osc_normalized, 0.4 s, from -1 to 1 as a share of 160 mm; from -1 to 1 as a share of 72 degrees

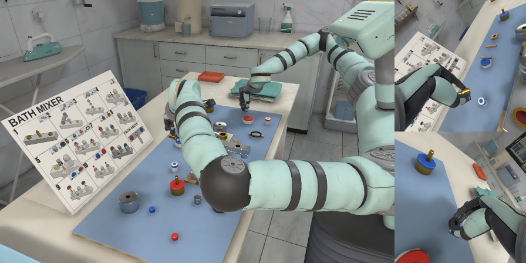R 546 -379 39, 0 0 -100, 62 -79 0, 17, tips 13 24 104, 20 55 105, 5 54 105. L 632 100 141, -2 -8 -100, -87 49 -2, 3, tips 13 -27 104, 14 -50 106, 5 -37 56. Base. Camera 264 759 587, 36 -79 -50, -92 -40 -3

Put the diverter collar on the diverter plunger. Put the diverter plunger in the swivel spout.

[0.000, 0.000, 0.000, 0.000, 0.000, 0.000, 0.94, 0.000, 0.000, 0.000, 0.000, 0.000, 0.000, 0.000, 0.000, 0.000, -0.265, -0.162, 0.073, 0.179, -0.100, -0.044, 1.00, 0.000, 0.000, 0.000, 0.000, 0.000, 0.000, 0.000, 0.000, 0.000, 0.000, 0.000, 0.000]
